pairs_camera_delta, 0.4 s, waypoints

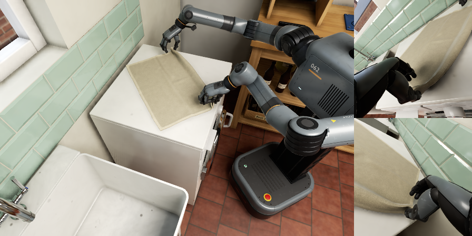R -38 -403 1293, -4 63 77, -93 26 -27, 38, tips 17 20 123, 26 74 125, 6 74 124, -13 40 67. L 154 -81 1041, -6 60 80, 100 4 4, 38, tips 17 -19 124, 26 -73 125, 6 -74 124, -13 -40 67. Camera 825, -2 -60 -80

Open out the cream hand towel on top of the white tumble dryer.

R: position x=-19 y=+9 z=-4 rotation rx=-7.0 ry=-13.8 rz=+10.6 grip=-1 thumb thumb_x=+0 thumb_y=+0 thumb_z=+0 index index_x=+0 index_y=+1 index_z=-1 middle middle_x=+0 middle_y=+0 middle_z=+0 ring ring_x=+0 ring_y=+0 ring_z=+0 | L: position x=-26 y=+10 z=-5 rotation rx=-0.1 ry=-15.0 rz=+11.3 grip=-1 thumb thumb_x=+0 thumb_y=+0 thumb_z=+0 index index_x=+0 index_y=+0 index_z=+0 middle middle_x=+0 middle_y=+0 middle_z=+0 ring ring_x=+0 ring_y=-1 ring_z=+0
